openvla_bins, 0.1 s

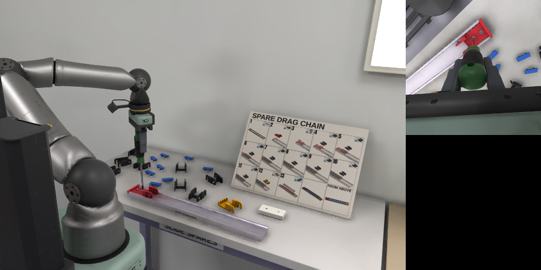R -207 40 1149, -2 95 33, -46 -30 84, 32. Base. Camera 603, 2 -95 -32

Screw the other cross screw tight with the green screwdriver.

128 129 128 128 128 128 52 128 128 128
